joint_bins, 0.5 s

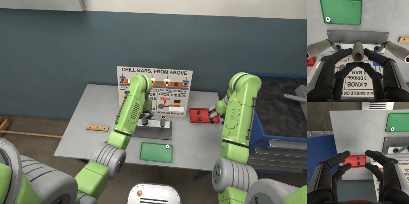R joints 13 -23 82 55 118 150 15, 463 -284 1042, 0 0 -100, -1 100 0, 35, tips 18 -26 146, 18 26 146, -18 26 146, -18 -25 146. L joints -14 -8 55 62 126 140 51, 494 92 976, 1 0 -100, -1 100 0, 22, tips 19 19 145, 18 -19 145, -18 -3 146, -18 6 146. Torso joints 829. Base. Head 5 55. Camera 104 5 1665, 57 5 -82, 9 -100 0

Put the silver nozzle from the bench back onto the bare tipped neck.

128 128 128 128 128 128 128 72 128 128 128 128 128 128 128 128 128 128 128 128 128 128 126 129 130 126 130 14 128 128 128 128 128 128 128 128 128 128 128 128 128 128 128 128 128 128
